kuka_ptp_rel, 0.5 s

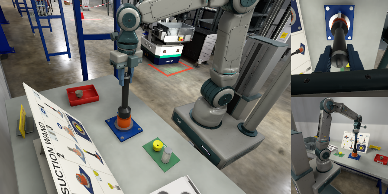R joints 12 7 -7 105 1 68 -124, 458 -133 252, 0 0 -100, -97 -25 0, 28. Torso joints 446. Base. Camera 674 352 569, -44 -68 -59, -87 47 11

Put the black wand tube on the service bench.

PTP_REL {A1 1.83, A2 -0.01, A3 1.85, A4 -0.06, A5 -0.18, A6 0.03, A7 -27.58}
GRIP(0.2)
